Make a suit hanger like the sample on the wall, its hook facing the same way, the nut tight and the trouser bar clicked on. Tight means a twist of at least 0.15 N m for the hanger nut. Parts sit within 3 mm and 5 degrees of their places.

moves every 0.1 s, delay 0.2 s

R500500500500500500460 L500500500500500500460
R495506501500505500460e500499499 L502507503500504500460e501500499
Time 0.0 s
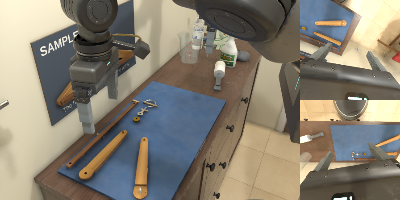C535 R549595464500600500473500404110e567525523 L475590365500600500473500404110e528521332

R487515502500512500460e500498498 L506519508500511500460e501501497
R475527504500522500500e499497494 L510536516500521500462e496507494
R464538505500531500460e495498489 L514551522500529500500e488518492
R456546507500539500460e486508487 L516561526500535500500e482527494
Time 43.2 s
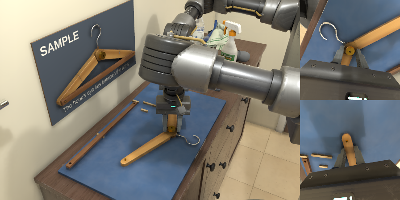C535 R522667481500600500599500490026e550573529 L518663439500600499405500470036e508568385

L500500499500459500480e498508497
L500501500500476500500
L500500500500489500500
hold
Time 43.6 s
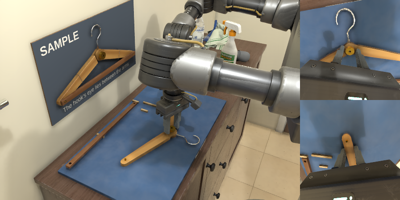C535 R522667481500600500599500490026e550572529 L518663439500600499429500429025e507571384

L500500500500499500500
hold
hold
hold
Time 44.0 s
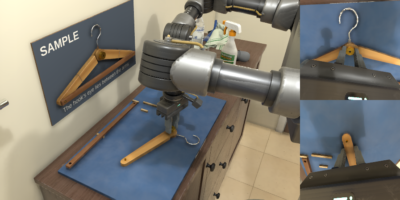C535 R522667481500600500599500490026e550572529 L518663439500600499432500427024e507571384

hold
L500500500500525500500
L500500500501550500500
L500500500501565500500e503486503
L500500500500567500500e504485505
L501500500500568501500e504485506
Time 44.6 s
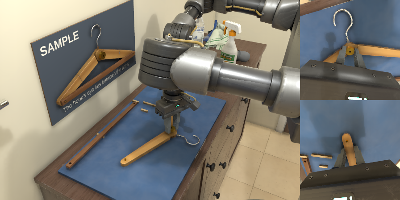C535 R522667481500600500599500490026e550572529 L518663439500600500408500460024e507569384

L501501500500568500500e504487506
L500501500500567500500e504486506
L500501500500567500500e505487506
L500501500500567501500e505487506
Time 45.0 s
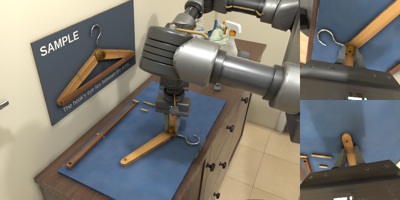C535 R522667481500600500600500490026e550572529 L518663439500600500417500556024e509563386

L500501500500567501500e506487507
L500500500500568500500e506486507
L500500500500567500500e506487507
L500500499500567500500e506487508
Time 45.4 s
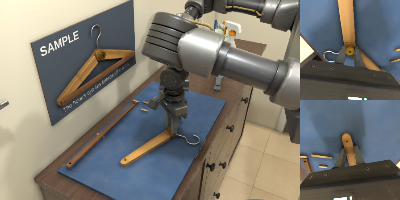C535 R522667481500600500599500490026e550573529 L518663439500600500492500600024e511558389

L500501499500567500500e507487508
L500501499500568500500
L500501500500568501500e504495504
L500500500500568501500e502497503
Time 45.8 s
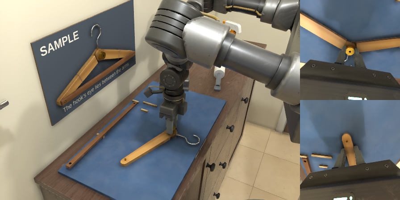C535 R522667481500600500599500490026e550573529 L518663439500600500564500577024e514553392

L500500500500567500500e499502500
L500500500499567500500e500499501
L500500500499567500500e499502499
L500500500500567500500e501499501
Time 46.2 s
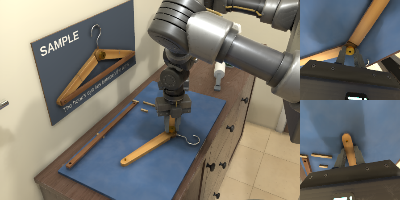C535 R522667481500600500599500490026e550572529 L518664439500600500599500487024e514552392

L500500500500567500500e499502499
L500500500500568500500e501499501
L500500500500565500500e503495504
L500500500500555500500
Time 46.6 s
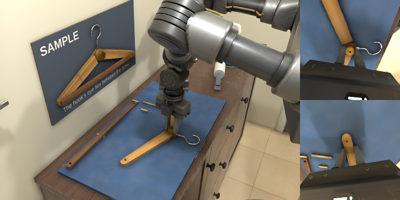C535 R522667481500600500599500490026e550572529 L518664439500600500552500415024e514552392

L500500500500541500514
L500500500500524500512
L500500500500511500500
L500500500500503500500
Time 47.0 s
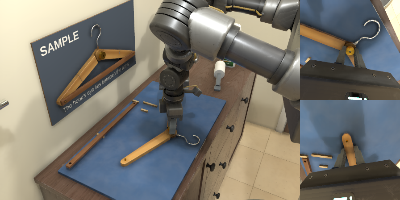C535 R522667481500600500599500490026e550572529 L518664439500600500498500400024e516550394

hold
hold
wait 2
L500500500500475500500
L500500500499451500500
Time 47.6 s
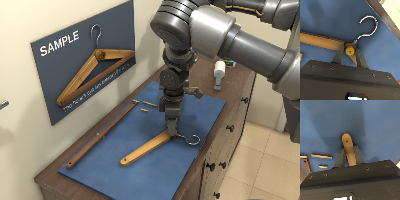C535 R522667481500600500599500490026e550572529 L518664439500600500493500400036e516550394

L500500500500435500500
L500500500500433500500
L501500500500432500500e494512493
L500500500500433500500
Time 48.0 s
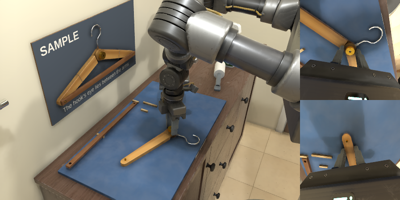C535 R522667481500600500599500490026e550572529 L518664439500600500562500421036e513554391

L500500500500433501500
L500500500500432501500
L500500499500433500500
L500500500500433500500e495512495
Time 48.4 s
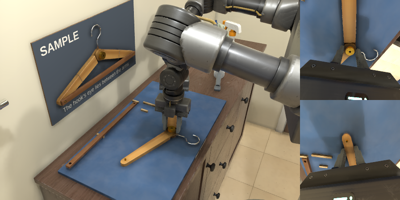C535 R522667481500600500599500490026e550572529 L518664439500600500599500488036e511559388

L500500500500433500500e496511496
L501500500500433500500e497512496
L501500499500433500500
L500500500500432500500
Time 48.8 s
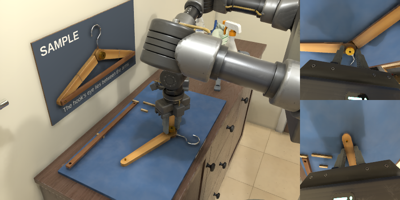C535 R522667481500600500599500490026e550572529 L518664439500600500564500577036e509564386

L500500501500432501500
L500500500500433501500e499505500
L501500500500434500500e500499501
L500499500500433500500e500501500
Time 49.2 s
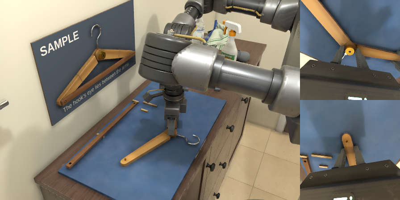C535 R522667481500600500599500490026e550573529 L518664439500600500490500599036e508569385

L500500500500432500500e500500500
L500500500500433500500e500501500
L500500500500433500500e500499500
L501500500500432500500e500500500
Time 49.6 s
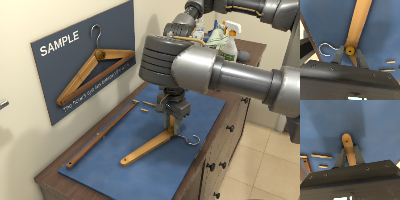C535 R522667481500600500599500490026e550572529 L518664439500600500416500555036e508569385

L500500500500433500500e500503500
L500499500500435500500e500501500
L500500500500445500500e500498500
L500500500500460500480e500498500
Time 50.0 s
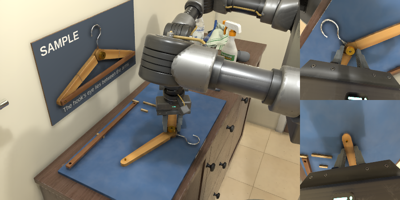C535 R522667481500600500599500490026e550573529 L518664439500600500405500469036e508570385

L500500500500476500500
L500500500500489500500
L500500500
hold
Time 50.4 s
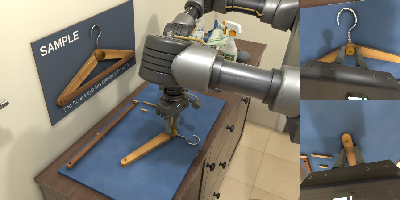C535 R522667481500600500599500490026e550573529 L518664439500600499431500427025e508570385

hold
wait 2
L500500500501524500500
L501500500501549500500e502490502
L501500500500565500500e503486504
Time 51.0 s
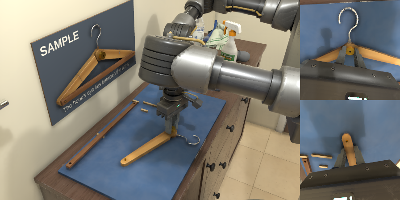C535 R522667481500600500599500490026e550572529 L518664439500600500425500434024e508569385

L501500500500568500500e504485506
L501500500500568500500e504486506
L501500500500567500500e505486506
L501500500500567501500e505486506
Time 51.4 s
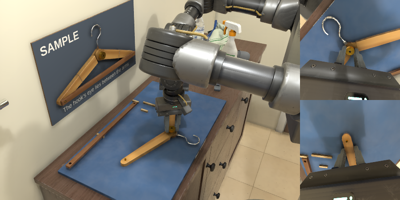C535 R522667481500600500599500490026e550572529 L518664439500600500400500503024e509564386

L501500500500568501500e506486506
L501500500500567500500e506486507
L500500500500567500500e506486507
L500500499500568500500
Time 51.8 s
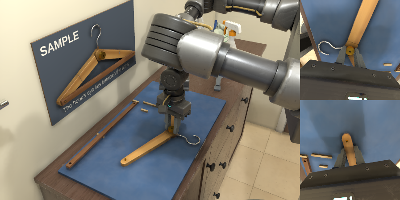C535 R522667481500600500600500490026e550573529 L519664439500600500440500580024e511559389

L500500499500567501500
L500500499500567501490
L500500499500567500500
L500500499499567500500e503495503
